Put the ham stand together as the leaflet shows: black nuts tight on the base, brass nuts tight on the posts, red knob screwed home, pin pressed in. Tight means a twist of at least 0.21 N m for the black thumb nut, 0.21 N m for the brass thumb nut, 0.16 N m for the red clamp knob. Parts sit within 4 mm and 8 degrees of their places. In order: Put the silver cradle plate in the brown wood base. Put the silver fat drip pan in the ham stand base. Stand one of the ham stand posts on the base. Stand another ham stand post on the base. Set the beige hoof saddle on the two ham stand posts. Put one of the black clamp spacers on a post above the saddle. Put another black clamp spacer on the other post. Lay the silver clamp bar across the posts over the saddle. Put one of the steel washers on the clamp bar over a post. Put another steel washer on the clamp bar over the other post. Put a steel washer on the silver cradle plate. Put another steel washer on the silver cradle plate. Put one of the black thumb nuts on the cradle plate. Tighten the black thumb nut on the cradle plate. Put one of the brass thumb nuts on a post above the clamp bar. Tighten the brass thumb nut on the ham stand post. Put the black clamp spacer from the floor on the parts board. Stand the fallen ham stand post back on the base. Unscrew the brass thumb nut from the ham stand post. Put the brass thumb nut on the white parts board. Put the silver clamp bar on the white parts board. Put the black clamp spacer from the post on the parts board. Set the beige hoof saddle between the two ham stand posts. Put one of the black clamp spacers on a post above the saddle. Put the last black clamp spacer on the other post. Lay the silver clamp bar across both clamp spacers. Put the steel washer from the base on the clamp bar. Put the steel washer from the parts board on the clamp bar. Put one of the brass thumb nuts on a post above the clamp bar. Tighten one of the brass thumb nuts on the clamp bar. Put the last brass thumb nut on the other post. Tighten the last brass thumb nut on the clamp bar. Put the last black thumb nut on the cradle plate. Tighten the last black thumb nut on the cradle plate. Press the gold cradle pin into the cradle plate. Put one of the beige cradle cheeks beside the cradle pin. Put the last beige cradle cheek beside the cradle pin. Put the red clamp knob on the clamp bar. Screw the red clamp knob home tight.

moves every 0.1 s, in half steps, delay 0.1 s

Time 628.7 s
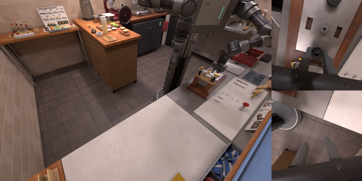C546 R567604426500600500465500406042e515521453 L683668463500600500568500427026e737574448

hold
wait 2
L500502500
L500504500
L500508500
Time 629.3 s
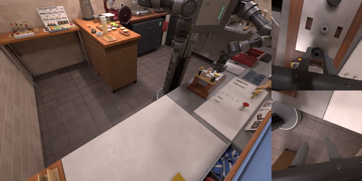C546 R567604426500600500465500406042e515521453 L683668463500600500568500427026e737574448

hold
L498506499
L498504499
L497504501
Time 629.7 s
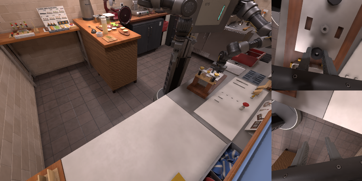C546 R567604426500600500465500406042e515521453 L683669463500600501568500427026e737575448

L500500500
hold
hold
hold
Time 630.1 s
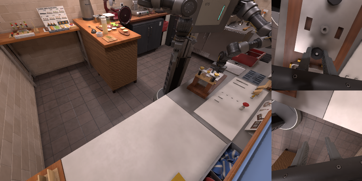C546 R567604426500600500465500406042e515521453 L683670463500600501568500427026e737576448

hold
hold
L497500501500546500500
L497500501499594502500
L497500501499622502500e487482490
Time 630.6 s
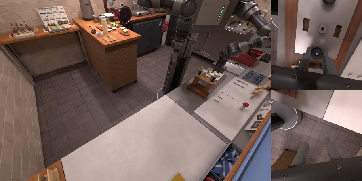C546 R567604427500600500465500406042e515521453 L683670463500600500554500416026e737575448

L497500501499624502500
L497500501500626500500
L497500501500624500500
L498500499499626502500e486482492
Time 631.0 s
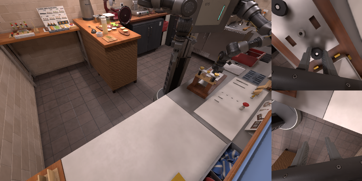C546 R567604426500600500465500406042e515521453 L683670463500600500474500403026e735572446

L498500499499626502500
L498500499499626502500
L498500499499626502500e486482492
L498500499499624502500e493492497
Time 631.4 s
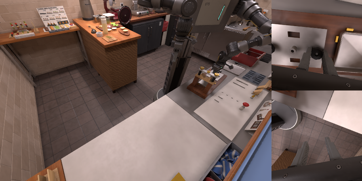C546 R567604427500600500465500406042e515521453 L683670463500600500410500455026e733569445

L496500498499624502500e502502501
L496500498499624502500
L496500498499622502500e504502502
L496500498499624502500e506502502
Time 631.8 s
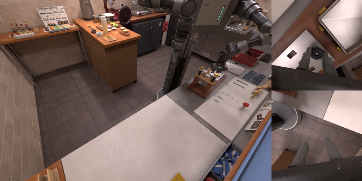C546 R568604427500600500465500406042e515521453 L684670463500600500407500536026e732568444

L496500498499626502500
L496500498499624502500e498496499
L496500498500626500500e506504502
L496500500500624500500
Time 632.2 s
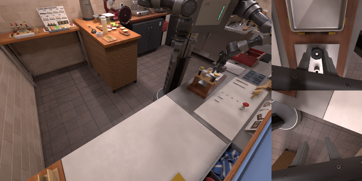C546 R568604427500600500465500406042e515521453 L684670463500600499465501594026e731567444

L496500500502624501500
L496500500502624501500e504504502
L496500500500624500500
L496500500502626501500
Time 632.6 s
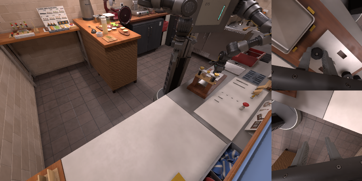C546 R568604426500600500465500406042e515521453 L684670463500600499536500593026e732567444

L496500500502618501500
L496500500500580500500
hold
hold
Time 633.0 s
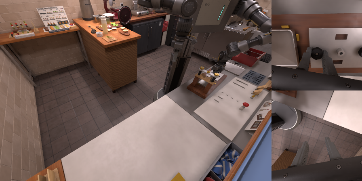C546 R567604427500600500465500406042e515521453 L684670463500600500591500542026e731566443

hold
hold
L500500500500500500500
hold
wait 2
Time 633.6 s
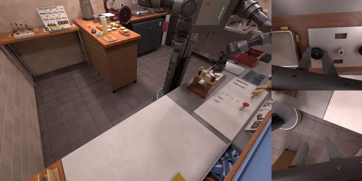C546 R567604427500600500465500406042e515521453 L684670463500600500591500541026e731566443

L500500500500500500500
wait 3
L500500500500500500514
L500500500500500500510
hold
hold
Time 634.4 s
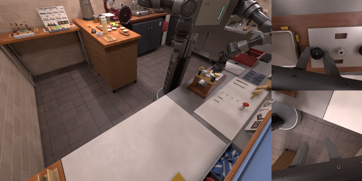C546 R567604426500600500465500406042e515521453 L684670463500600500591500541040e731566443

L500500500500488500500
L499500502500448500500
L497500501500406500500
L499500502502382501500
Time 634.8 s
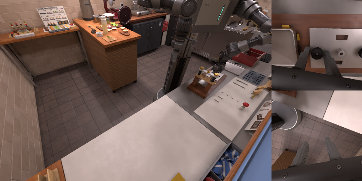C546 R567604426500600500465500406042e515521453 L684670463500600500585500552036e731566444

L500500500500378500500
L500500500500378500500e510516508
L499500502500376500500
L500500500500376500500
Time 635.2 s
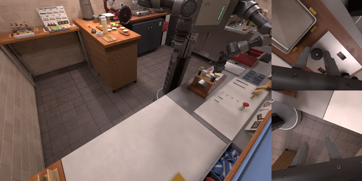C546 R567604426500600500465500406042e515521453 L683670463500600500522500597036e734570446

L499500502500376500500
L500500500500376500500
L500500500500378500500e506514507
L502502501500378500500
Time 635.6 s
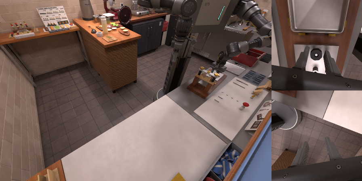C546 R567604426500600500465500406042e515521453 L683670463499600500442500582036e736574448

L500500500500376500500
L500500500501376498500
L498500499500376500500
L500500500500376500500e496500500
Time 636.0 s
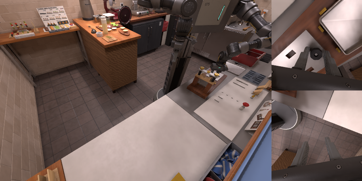C546 R567604426500600500465500406042e515521453 L683670463500600500401500513036e738577449

L499500502500378500500e494490493
L500498500500378500500
L500500500500376500500
L500500500500376500500e497496497
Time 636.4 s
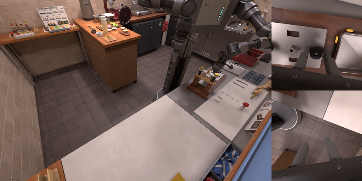C546 R567604426500600500465500406042e515521453 L683670463500600500424499436036e738577449

L502500501502376501500
L500498500500376500500e498498499
L500500500502376501500e500504504
L500500500500376500500e493492495
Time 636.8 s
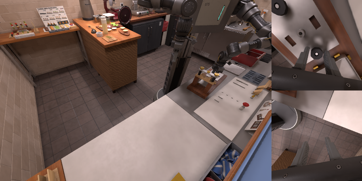C546 R567604426500600500465500406042e515521453 L683670463500600500496500400036e738578450

L502500501500378500500
L499500502500378500500
L500500500502386501463e506510507
L500500500502426501500
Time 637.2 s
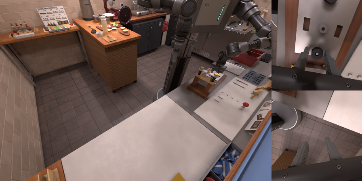C546 R567604426500600500465500406042e515521453 L683670463500600499571500429036e738578450

L500500500500470500500
hold
L497500503500512500500
L497500503500552500500
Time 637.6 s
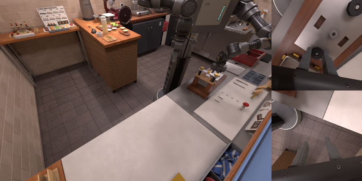C546 R568604426500600500465500406042e515521453 L683670463500600500590500456026e738579450

L497500501500594500500
L499500502500620500500
L499500502500628500500e489482489
L499500502500626500500
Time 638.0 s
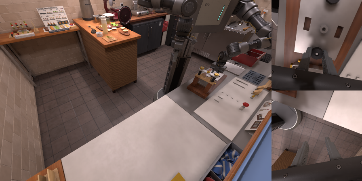C546 R567604426500600500465500406042e515521453 L683670463500600500557500418026e738577449

L499500502500624500500
L500500500500624500500e489482491
L500500500500624500500
L500500500500624500500
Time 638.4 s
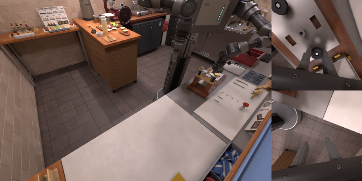C546 R567604426500600500465500406042e515521453 L683670463500600500476500403026e736574447

L499500497500626500500e487480488
L499500497500624500500
L499500497500624500500
L499500497499626502500e486480492
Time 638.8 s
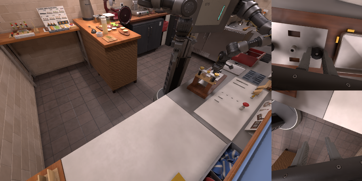C546 R567604427500600500465500406042e515521453 L683670464500600500412500452026e734570445

L497500497500626500500
L497500497500624500500e496498498
L497500497499624502500
L494500498499624502500
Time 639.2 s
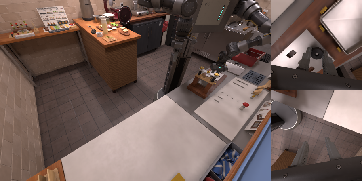C546 R567604427500600500465500406042e515521453 L684670464500600500406500534026e732567444

L494500498499626502500e502502501
L494500498499624502500
L494500498499624502500
L494500500499624502500e503504503
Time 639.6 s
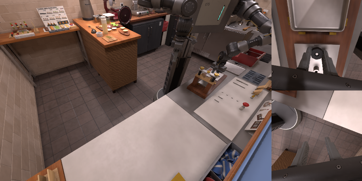C546 R568604427500600500465500406042e515521453 L684670463500600500462500592026e732568444

L494500500499624502500
L494500500500624500500
L494500500500626500500e502506501
L493500501502624501500
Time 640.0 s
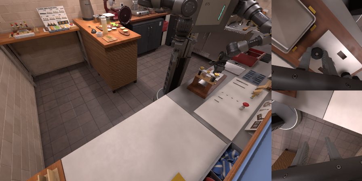C546 R568604426500600500465500406042e515521453 L684670463500600500543500590026e731567444

L495500502502614501500
L495500502502574501500
L495500502502530501500
hold
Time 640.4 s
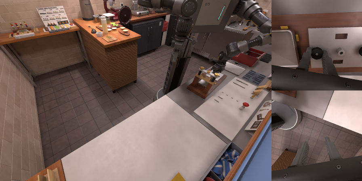C546 R568604426500600500465500406042e515521453 L684670463500600499592500539026e731567444

hold
L500500500500500500500
hold
hold
hold
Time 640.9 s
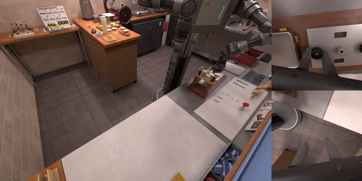C546 R567604426500600500465500406042e515521453 L684670463500600500593500537026e731567444

L500500500500500500514
L500500500500500500510
hold
hold
